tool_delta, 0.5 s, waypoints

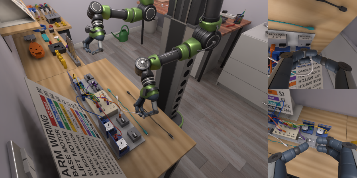R -237 471 769, -38 80 -47, -82 -6 56, 18, tips 0 -18 129, 12 17 131, -12 17 131. L 59 586 421, -19 78 -60, 74 -29 -61, 0, tips 0 7 128, 12 2 128, -12 -12 132. Base. Camera 1502, 1 70 72, 100 -2 0

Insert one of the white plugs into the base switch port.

R500500501500500500501t500500500i500500500m500500500 L467469553485473475501t500493496i500501499m500511493 B500500500
